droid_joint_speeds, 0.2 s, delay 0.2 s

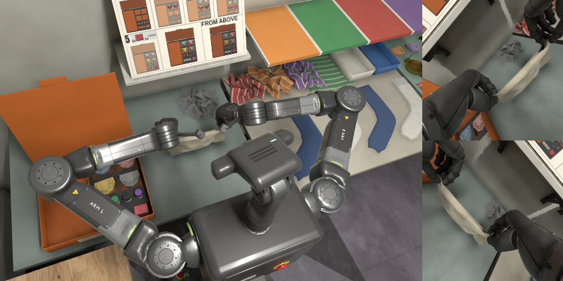R joints 104 45 -92 129 -117 76 -108, 428 -101 970, 0 0 -100, 96 27 0, 0, tips 15 41 123, 21 55 125, 4 55 124, -13 50 121, -28 53 109. L joints 112 43 -102 127 64 -71 76, 432 93 970, 0 0 -100, -96 26 0, 0, tips 15 -41 123, 21 -57 125, 4 -57 125, -12 -52 122, -27 -55 109. Torso joints 250. Base. Camera -114 215 1901, 46 -23 -86, -34 -94 7

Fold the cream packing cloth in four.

[-0.10, -0.02, -0.08, 0.16, -0.11, 0.08, 0.15, 1.00, 0.000, 0.000, 0.000, 0.000, 0.000, 0.000, 0.000, 0.000, 0.000, 0.000, 0.000, 0.000, 0.000, 0.000, 0.000, -0.12, 0.01, -0.06, 0.15, -0.10, -0.05, 0.14, 1.00, 0.000, 0.000, 0.000, 0.000, 0.000, 0.000, 0.000, 0.000, 0.000, 0.000, 0.000, 0.000, 0.000, 0.000, 0.000, 0.000, 0.000, 0.000, 0.00]
